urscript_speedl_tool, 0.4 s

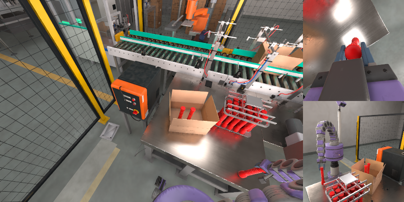R 669 809 141, 27 94 22, 63 0 -78, 41. Base. Camera 1652, 0 76 65, 100 0 0

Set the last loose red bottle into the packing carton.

speedl(in_tool([0.057, -0.010, -0.160, 0.00, 0.00, 0.00]), a=5)
rq_move(170)
set_base([0.000, 0.000, 0.000])
